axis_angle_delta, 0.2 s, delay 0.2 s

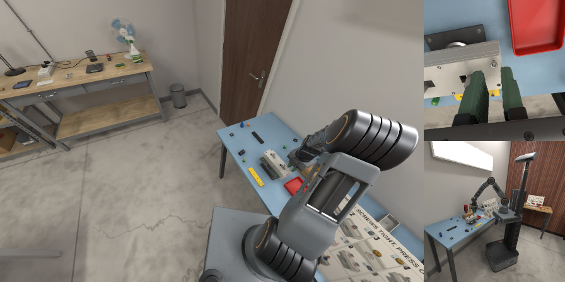R 439 -183 962, 1 0 -100, -83 -56 0, 18. Base. Camera 15 178 1617, 63 10 -77, 16 -99 0

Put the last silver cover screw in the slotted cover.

position: -4.1 8.4 -3.0; rotation: 0.30 0.95 -0.11 0.2; gripper: 2.3
base: 0.0 0.0 0.0
